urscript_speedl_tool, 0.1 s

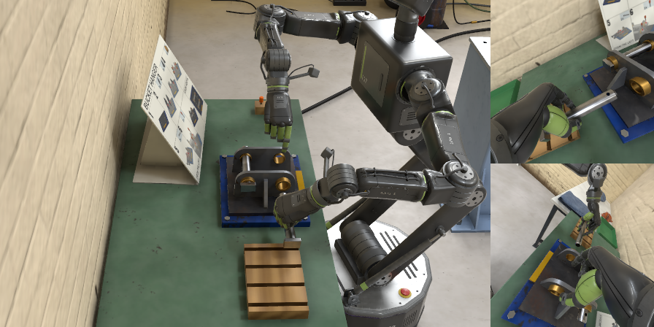R 140 1074 1496, 1 100 -1, 6 -1 -100, 41, tips 15 8 124, 15 85 126, 6 44 74, -10 40 66, -22 39 60. L 146 1132 1230, -2 96 26, 100 0 6, 9, tips 17 -29 124, 16 -63 126, 6 -45 63, -10 -43 56, -22 -42 51. Base. Camera 2072, 2 61 79, 100 -3 0

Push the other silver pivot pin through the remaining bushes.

speedl(in_tool([0.000, -0.005, 0.004, 0.00, 0.00, 0.00]), a=5) # right
rq_move(145) # right
set_thumb([0.000, 0.000, 0.000]) # right
set_index([0.000, 0.000, 0.000]) # right
set_middle([0.000, 0.000, 0.000]) # right
set_ring([0.000, 0.000, 0.000]) # right
set_little([0.000, 0.000, 0.000]) # right
speedl(in_tool([0.000, 0.000, 0.000, 0.00, 0.00, 0.00]), a=5) # left
rq_move(255) # left
set_thumb([0.000, 0.000, 0.000]) # left
set_index([0.000, 0.000, 0.000]) # left
set_middle([0.000, 0.000, 0.000]) # left
set_ring([0.000, 0.000, 0.000]) # left
set_little([0.000, 0.000, 0.000]) # left
set_base([0.000, 0.000, 0.00])
